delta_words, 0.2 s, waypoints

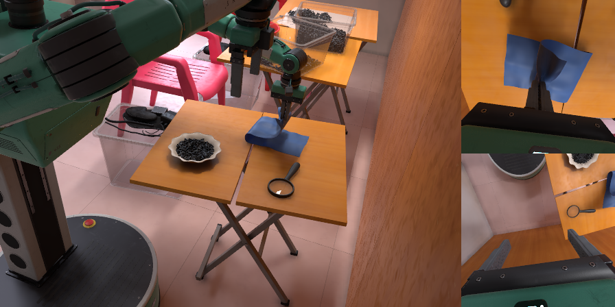R 56 376 794, 0 100 0, 36 0 93, 110. L 237 730 1258, -1 100 0, -93 -1 36, 3. Camera 1453, 4 58 81, 100 -6 0

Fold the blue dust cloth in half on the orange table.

R left 1 tipaway 0 L right 4 down 4 near 2 tipaway 0 open 3
